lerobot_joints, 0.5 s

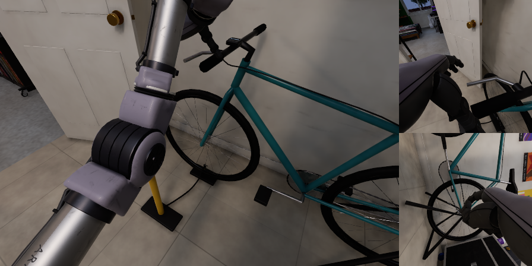R joints -30 -4 96 47 26 -90, 344 -328 314, 56 -66 -50, 81 30 50, 0, tips 33 78 95, 26 110 121, 5 41 64, -11 37 59, -27 36 54. L joints 96 2 48 142 108 -112, 728 291 994, 45 -1 -89, -10 -99 -4, 96, tips 15 28 116, 28 -120 115, 5 -120 117, -18 -120 113, -43 -114 94. Torso joints 57. Base. Head 26 42. Camera 235 37 1178, 67 33 -67, 44 -90 0
{"right_j1.pos": -29.6, "right_j2.pos": -3.5, "right_j3.pos": 96.1, "right_j4.pos": 46.6, "right_j5.pos": 26.1, "right_j6.pos": -89.8, "right_grip.pos": 0, "right_thumb_x.pos": 33.1, "right_thumb_y.pos": 78.4, "right_thumb_z.pos": 94.7, "right_index_x.pos": 26.4, "right_index_y.pos": 110.0, "right_index_z.pos": 121.3, "right_middle_x.pos": 5.0, "right_middle_y.pos": 40.7, "right_middle_z.pos": 64.2, "right_ring_x.pos": -11.2, "right_ring_y.pos": 37.1, "right_ring_z.pos": 58.7, "right_little_x.pos": -26.8, "right_little_y.pos": 35.8, "right_little_z.pos": 54.4, "left_j1.pos": 96.0, "left_j2.pos": 1.5, "left_j3.pos": 48.2, "left_j4.pos": 142.2, "left_j5.pos": 107.5, "left_j6.pos": -112.4, "left_grip.pos": 100, "left_thumb_x.pos": 15.0, "left_thumb_y.pos": 27.5, "left_thumb_z.pos": 116.0, "left_index_x.pos": 27.6, "left_index_y.pos": -120.2, "left_index_z.pos": 115.0, "left_middle_x.pos": 5.0, "left_middle_y.pos": -120.0, "left_middle_z.pos": 117.2, "left_ring_x.pos": -17.5, "left_ring_y.pos": -119.7, "left_ring_z.pos": 113.3, "left_little_x.pos": -42.5, "left_little_y.pos": -114.4, "left_little_z.pos": 93.8, "t1.pos": 57.1, "forward.pos": 0.0, "left.pos": 0.0, "turn_left.pos": 0.0, "pan.pos": 26.1, "tilt.pos": 41.9}

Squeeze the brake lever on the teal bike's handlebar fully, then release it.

{"right_j1.pos": -29.6, "right_j2.pos": -3.5, "right_j3.pos": 96.1, "right_j4.pos": 46.7, "right_j5.pos": 26.1, "right_j6.pos": -89.8, "right_grip.pos": 0, "right_thumb_x.pos": 33.1, "right_thumb_y.pos": 78.4, "right_thumb_z.pos": 94.8, "right_index_x.pos": 26.6, "right_index_y.pos": 109.8, "right_index_z.pos": 121.4, "right_middle_x.pos": 5.0, "right_middle_y.pos": 40.7, "right_middle_z.pos": 64.1, "right_ring_x.pos": -10.8, "right_ring_y.pos": 37.1, "right_ring_z.pos": 58.6, "right_little_x.pos": -26.9, "right_little_y.pos": 35.8, "right_little_z.pos": 54.3, "left_j1.pos": 98.1, "left_j2.pos": 1.2, "left_j3.pos": 34.2, "left_j4.pos": 143.7, "left_j5.pos": 97.9, "left_j6.pos": -104.7, "left_grip.pos": 100, "left_thumb_x.pos": 15.2, "left_thumb_y.pos": 22.5, "left_thumb_z.pos": 117.7, "left_index_x.pos": 25.7, "left_index_y.pos": -106.1, "left_index_z.pos": 123.9, "left_middle_x.pos": 5.0, "left_middle_y.pos": -108.3, "left_middle_z.pos": 124.1, "left_ring_x.pos": -16.9, "left_ring_y.pos": -109.2, "left_ring_z.pos": 120.1, "left_little_x.pos": -40.3, "left_little_y.pos": -104.2, "left_little_z.pos": 101.1, "t1.pos": 57.1, "forward.pos": 0.1, "left.pos": 0.0, "turn_left.pos": 0.0, "pan.pos": 26.0, "tilt.pos": 41.9}
